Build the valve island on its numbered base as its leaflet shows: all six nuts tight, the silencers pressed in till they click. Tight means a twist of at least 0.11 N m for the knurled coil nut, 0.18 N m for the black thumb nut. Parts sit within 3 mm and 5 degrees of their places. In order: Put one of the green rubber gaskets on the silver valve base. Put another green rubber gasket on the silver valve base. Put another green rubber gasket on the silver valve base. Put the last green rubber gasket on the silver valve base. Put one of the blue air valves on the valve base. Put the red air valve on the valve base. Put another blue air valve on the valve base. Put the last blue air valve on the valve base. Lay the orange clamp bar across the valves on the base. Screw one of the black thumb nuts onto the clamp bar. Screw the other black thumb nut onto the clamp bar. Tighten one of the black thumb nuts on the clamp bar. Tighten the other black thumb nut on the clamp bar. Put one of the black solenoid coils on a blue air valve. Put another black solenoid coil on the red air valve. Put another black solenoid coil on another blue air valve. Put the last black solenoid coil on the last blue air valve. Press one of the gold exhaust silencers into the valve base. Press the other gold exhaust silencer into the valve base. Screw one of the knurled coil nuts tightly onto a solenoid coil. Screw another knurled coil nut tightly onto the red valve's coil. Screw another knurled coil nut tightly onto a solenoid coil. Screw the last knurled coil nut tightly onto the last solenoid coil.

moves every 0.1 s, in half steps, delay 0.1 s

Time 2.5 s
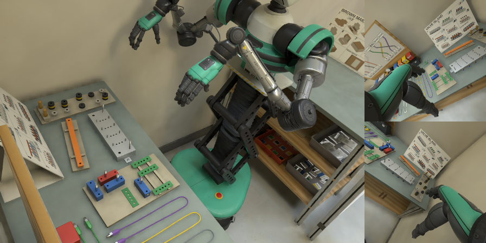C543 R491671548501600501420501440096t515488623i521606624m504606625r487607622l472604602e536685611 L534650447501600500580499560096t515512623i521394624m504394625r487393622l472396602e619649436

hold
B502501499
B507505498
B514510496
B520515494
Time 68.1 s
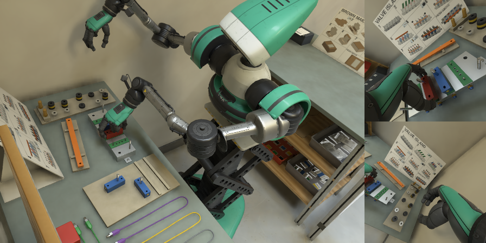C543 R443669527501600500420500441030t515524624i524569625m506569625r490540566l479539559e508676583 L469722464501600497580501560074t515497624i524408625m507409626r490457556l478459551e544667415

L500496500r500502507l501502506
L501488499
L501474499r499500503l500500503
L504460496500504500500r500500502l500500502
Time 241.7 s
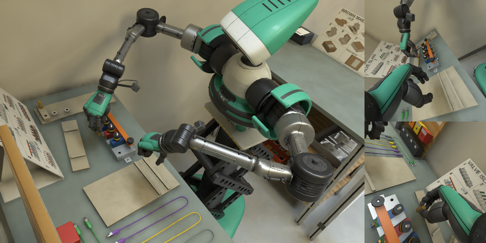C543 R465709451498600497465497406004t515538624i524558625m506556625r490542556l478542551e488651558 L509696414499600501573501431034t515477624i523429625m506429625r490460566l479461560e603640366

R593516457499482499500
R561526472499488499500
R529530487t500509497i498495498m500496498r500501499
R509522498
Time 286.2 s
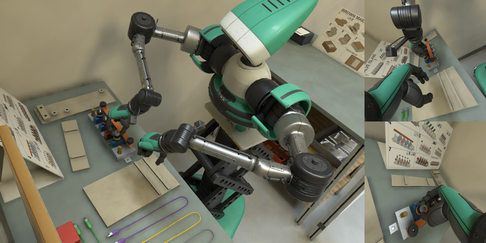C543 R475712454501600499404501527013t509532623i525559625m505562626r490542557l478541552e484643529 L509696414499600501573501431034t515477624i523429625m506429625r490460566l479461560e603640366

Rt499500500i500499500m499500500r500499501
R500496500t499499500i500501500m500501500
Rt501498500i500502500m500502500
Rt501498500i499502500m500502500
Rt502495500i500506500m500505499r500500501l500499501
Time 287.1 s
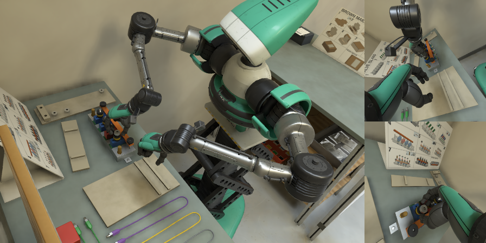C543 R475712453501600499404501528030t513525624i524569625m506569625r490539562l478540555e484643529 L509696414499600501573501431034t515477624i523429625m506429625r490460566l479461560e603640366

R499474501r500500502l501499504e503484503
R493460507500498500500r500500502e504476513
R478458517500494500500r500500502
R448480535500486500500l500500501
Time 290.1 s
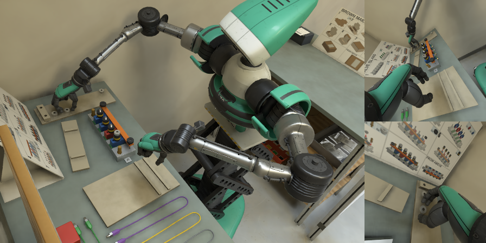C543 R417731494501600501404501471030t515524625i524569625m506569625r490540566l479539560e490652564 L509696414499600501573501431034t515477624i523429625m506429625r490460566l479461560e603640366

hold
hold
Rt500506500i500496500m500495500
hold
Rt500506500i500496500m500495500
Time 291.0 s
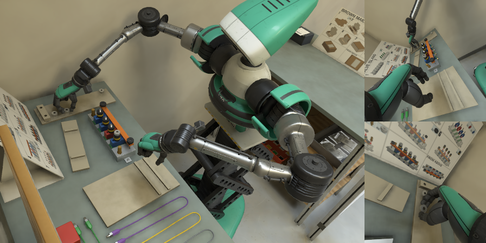C543 R417731494501600501404501471017t515531625i524563625m507563626r490540566l479539560e490652564 L509696414499600501573501431034t515477624i523429625m506429625r490460566l479461560e603640366

R500500500t501508498i500499500m500496499r500500499l500500499
Rt501512497i499497499m500494498r500500497l500500497
Rl501500497
Rt500509498r500500497
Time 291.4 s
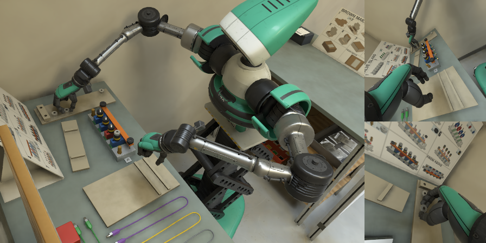C543 R417731494501600501404501471016t515532624i524563626m507563626r490540564l479539558e490652564 L509696414499600501573501431034t515477624i523429625m506429625r490460566l479461560e603640366

R500494500r500500497l501501498
R500484500r500500497l500500498
R500466500e504486507
R504448499r500500497l500500498e505478509
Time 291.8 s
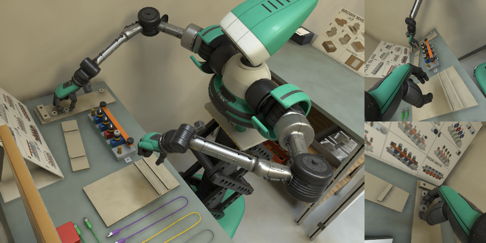C543 R417728495501600501404501471016t515532625i523563625m507563625r491540560l479539555e490651565 L509696414499600501573501431034t515477624i523429625m506429625r490460566l479461560e603640366

R519438488500496500500
R543440473500494500500
R573454459500490500500r499501499l500501498
R595462444500486500500t500511497i500496499m499494498r499501499
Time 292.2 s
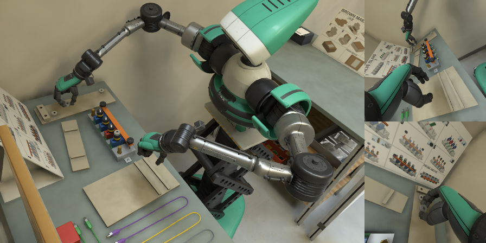C543 R425716490501600501405501468016t515532625i523563625m507563625r490540558l479540553e492648568 L509696414499600501573501431034t515477624i523429625m506429625r490460566l479461560e603640366

R610466434500484500500t501512497r500501499e503486503
R616468431501482499500t501513496i499495498m499493498r500501499l500501499e498482491
R617468433501482499500e495480486
R617468433501482499500r500501499l500501499e491482478
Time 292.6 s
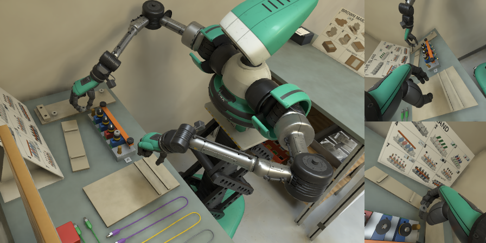C543 R447709476500600501410501457015t515533625i523563625m506563626r490541557l478541551e492645568 L509696414499600501573501431034t515477624i523429625m506429625r490460566l479461560e603640366

R610474437500484497500r500501499e489482472
R595486444500486497500e486486467
R567498458499490499500
R538510477500494500500
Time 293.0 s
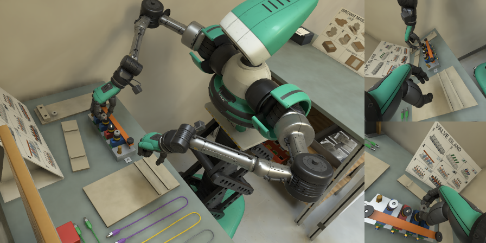C543 R464706465500600501414501449015t515533625i523563625m506563626r490542556l478542551e490642562 L509696414499600501573501431034t515477624i523429625m506429625r490460566l479461560e603640366

R516512491
Rt500508498i500496499m500494498r499501499
hold
Rt499508498r500501500
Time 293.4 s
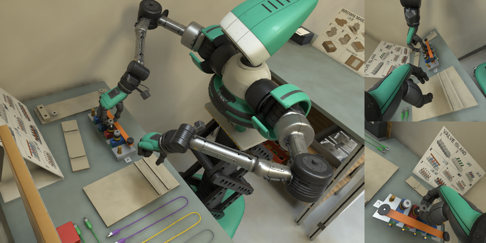C543 R468708463500600501415501447015t515532625i524563625m506563626r490542556l478542551e489642560 L509696414499600501573501431034t515477624i523429625m506429625r490460566l479461560e603640366

hold
hold
hold
hold
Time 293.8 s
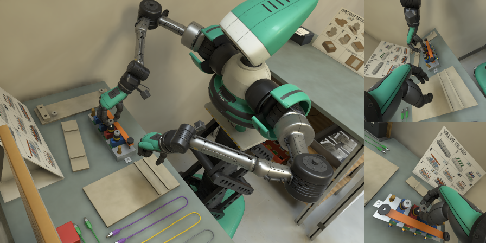C543 R468708463500600501415501447015t514532625i524562625m506563626r490543556l478542551e490642560 L509696414499600501573501431034t515477624i523429625m506429625r490460566l479461560e603640366

R501502501
R501504501
R501510501
R501514501
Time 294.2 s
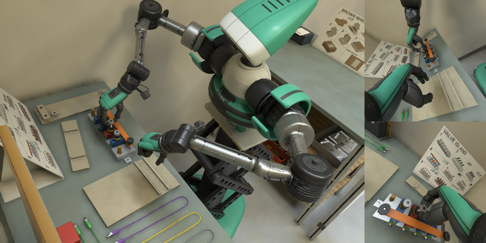C543 R468709463500600501415501447015t514532625i524562625m506563626r490543556l478542551e490643561 L509696414499600501573501431034t515477624i523429625m506429625r490460566l479461560e603640366

R501516501
R501514501
R500508500
hold
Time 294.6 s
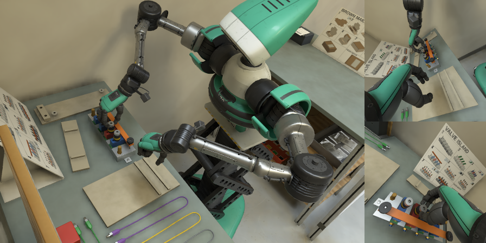C543 R468711463500600501415501447015t514532625i524562625m506562625r490543556l478542551e489644560 L509696414499600501573501431034t515477624i523429625m506429625r490460566l479461560e603640366

Rt501510497m500494497
Rt501512497i499496499
Rt502513496i499495499m500493497
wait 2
Rt500506498i500498499m500497499
R500500500t499500500i500500499m500499500
Rt500499500i500501500m500501500
Rt500499500i500502500m500502500
R499502501499500499500t500498500i500503501m500502500
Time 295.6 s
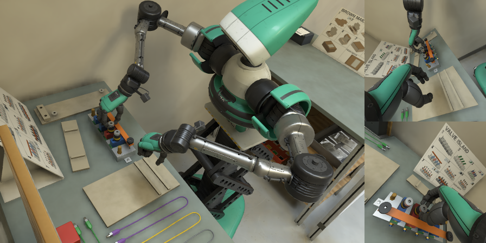C543 R468711463500600501415501447018t514530625i524563625m506563626r490543556l478542551e489644560 L509696414499600501573501431034t515477624i523429625m506429625r490460566l479461560e603640366

R496502504t500497500i500503500m500503500
R485502522t500495500i500504500m500504500r500498503l500499503
R476500533t500497500i500502500r500497504
R484500506r500498506l501498506
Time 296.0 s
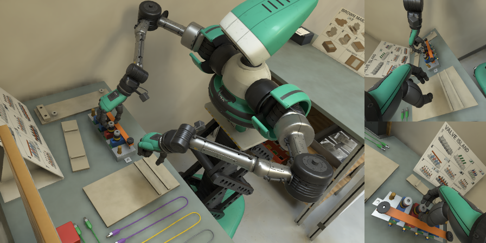C543 R466712466501600501415501447026t514526625i524567625m506567626r490542558l478541552e491645564 L509696414499600501573501431034t515477624i523429625m506429625r490460566l479461560e603640366

R503498465t501500500l500499503e487486461
R529498445l500500503
R542498454r500500502l500500502
R537502488t503504499r500500502
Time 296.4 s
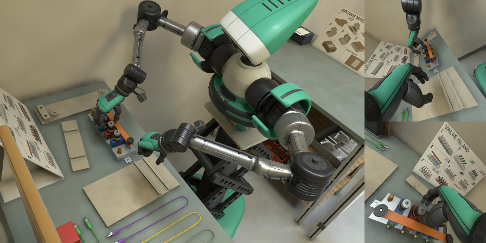C543 R469712460501600501415501447028t514524625i524567625m506568626r490540563l478540557e488643556 L509696414499600501573501431034t515477624i523429625m506429625r490460566l479461560e603640366

R517500525r500500502
R490498552r500500502l501500501
R473498557
R465502542t500499500m500494498
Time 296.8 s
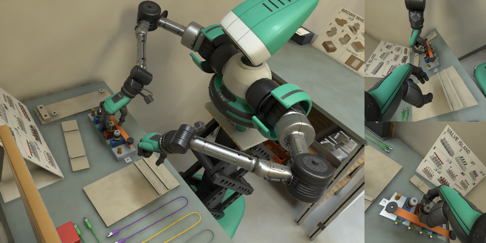C543 R469711466501600500415501447030t515526624i525572626m506570626r490540565l479540559e491645564 L509696414499600501573501431034t515477624i523429625m506429625r490460566l479461560e603640366

R465502518m500497499l500499501
R481500479i499496499
R503498449i499499500e480486451
R530500444m500501500e481482442
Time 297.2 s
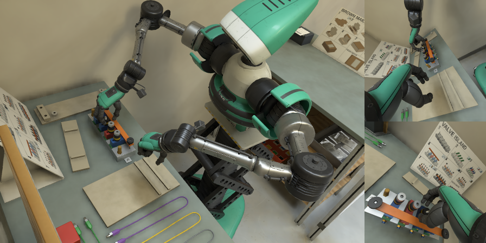C543 R465712466501600500415501447026t515526624i524567625m506567625r490540566l479539559e489644561 L509696415499600501573501431034t515477624i523429625m506429625r490460566l479461560e603640366

R545500457i500501500
R536496489t502504500
R517502525
R489500550t500501500
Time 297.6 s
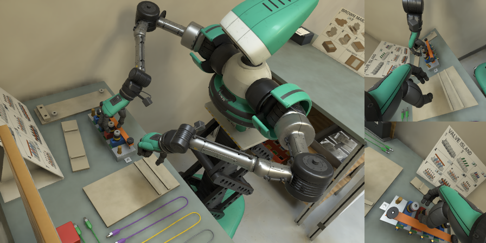C543 R471712460501600501415501447027t515526624i524568625m506568625r490540566l479539560e488643558 L509696414499600501573501431034t515477624i523429625m506429625r490460566l479461560e603640366

R473500557m500499500
R464502543m499495499
R466502519i499495500
R483500481
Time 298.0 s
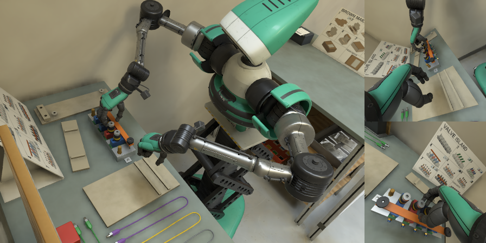C543 R466712469501600500415501447027t515526624i524569625m506568625r490540566l479539560e491645566 L509696414499600501573501431034t515477624i523429625m506429625r490460566l479461560e603640366

R503498449i500499500
R529498442e479486438
R544498456
R535498491t503504500
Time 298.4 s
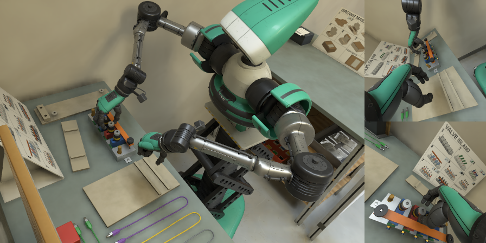C543 R468712460501600501415502447029t514524625i524567625m506568625r490540566l479539560e488643556 L509696414499600501573501431034t515477624i523429625m506429625r490460566l479461560e603640366

R517498525t501501500
R490500552
R474500555
R465502542
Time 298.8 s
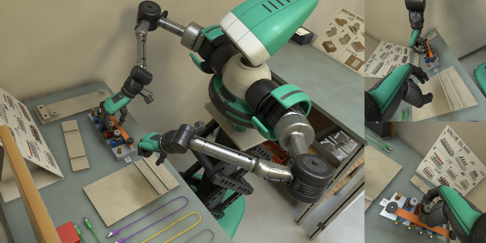C543 R470712465501600500415501447029t515526624i524569626m506572626r490540566l479539560e490645564 L509696414499600501573501431034t515477624i523429625m506429625r490460566l479461560e603640366

R466502519
R481500482i499496499
R501500450i500499500e480484445
R529500442
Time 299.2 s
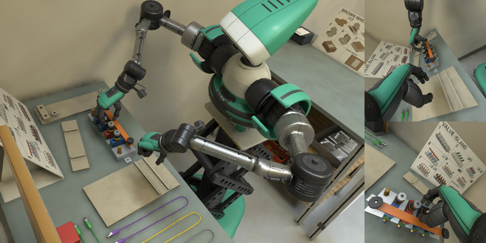C543 R465712466501600500415501447027t515526624i524567625m506568625r490540566l479539560e489644561 L509696415499600501573501431034t515477624i523429625m506429625r490460566l479461560e603640366

R544498456
R536500489
R517500525
R490500552
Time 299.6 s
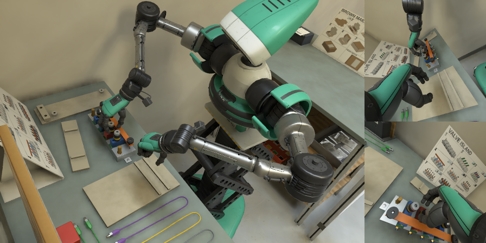C543 R471712460501600501415501447027t515525624i524567626m506568625r490540566l479539560e488643558 L509696414499600501573501431034t515477624i523429625m506429625r490460566l479461560e603640366

R473500557
R465502542
R466502519
R483500481i499496499
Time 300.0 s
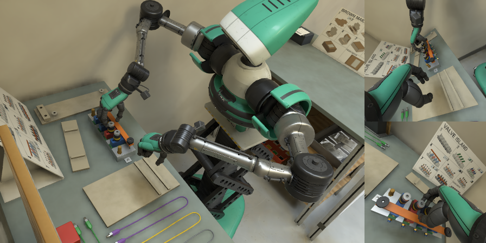C543 R465712469501600500415501447027t515526624i524568626m506568625r490540566l479539560e491645566 L509696415499600501573501431034t515477624i523429625m506429625r490460566l479461560e603640366

R501498450i500499500e480484445
R529498442
R544498456i500501500
R536498489
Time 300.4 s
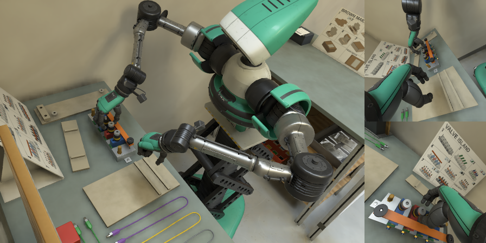C543 R468712460501600501415502447029t514524625i524567626m506568625r490540566l479539560e488643556 L509696414499600501573501431034t515477624i523429625m506429625r490460566l479461560e603640366

R517500525
R490500552
R473500557
R465502542
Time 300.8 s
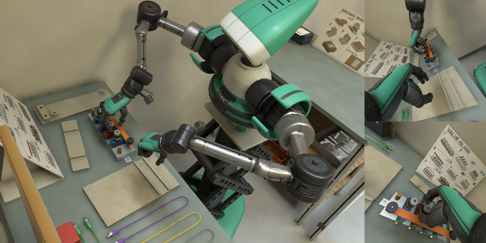C543 R469712466501600500415501447030t515526624i525572626m506570626r490540566l479539560e491645564 L509696414499600501573501431034t515477624i523429625m506429625r490460566l479461560e603640366

R466502519i499495499
R483500481
R501498450e480484445
R529500442
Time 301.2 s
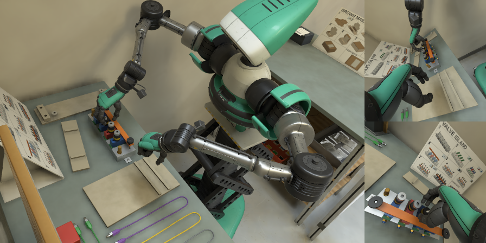C543 R465712466501600500415501447027t515526624i524567625m506568625r490540566l479539560e489644561 L509696415499600501573501431034t515477624i523429625m506429625r490460566l479461560e603640366

R544498456
R536498489
R517500525
R490500552
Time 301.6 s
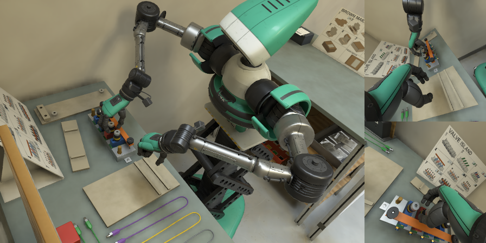C543 R471712460501600501415501447027t515525624i524567625m506568625r490540566l479539560e488643558 L509696414499600501573501431034t515477624i523429625m506429625r490460566l479461560e603640366

R473500557
R464502543
R466502519
R483500481e490490471
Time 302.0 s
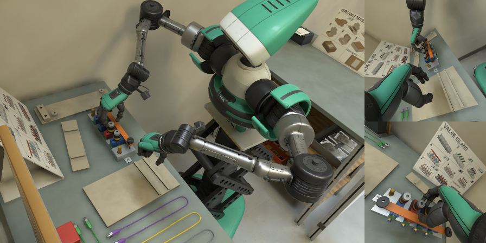C543 R465712469501600500415501447027t515526624i524568625m506568625r490540566l479539560e491645566 L509696415499600501573501431034t515477624i523429625m506429625r490460566l479461560e603640366

R503498449
R529498442
R544500456
R535498491
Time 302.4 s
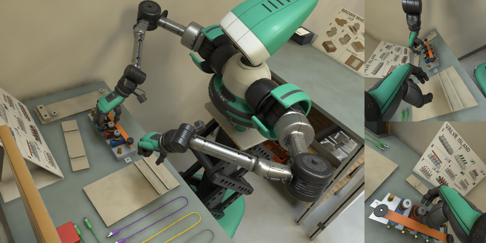C543 R468712460501600501415501447029t514524625i524567625m506568625r490540566l479539560e488643556 L509696414499600501573501431034t515477624i523429625m506429625r490460566l479461560e603640366

R516500526
R490500552
R474500555
R465500542e516500539
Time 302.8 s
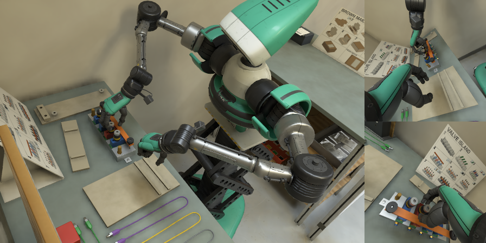C543 R470712465501600500415501447030t515526624i525569625m506571626r490540566l479539560e490645563 L509696414499600501573501431034t515477624i523429625m506429625r490460566l479461560e603640366

R465500524e509494519
R477498507e503498506
hold
hold
